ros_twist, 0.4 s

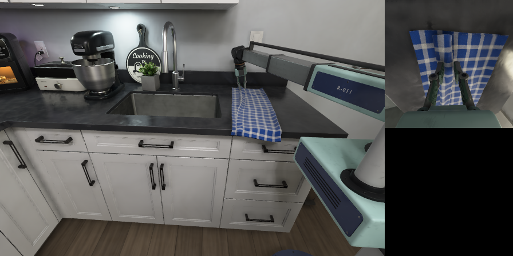R 897 255 949, 0 -24 -97, -5 -97 24, 22. Base. Camera -343 532 1314, 87 5 -50, 6 -100 1

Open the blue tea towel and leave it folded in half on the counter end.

twist: {linear: {x: 0.000, y: 0.027, z: 0.036}, angular: {x: 0.41, y: -0.02, z: 0.00}}
gripper: {position: 0.022}
cmd_vel: {linear: {x: 0.000, y: 0.000}, angular: {z: 0.000}}
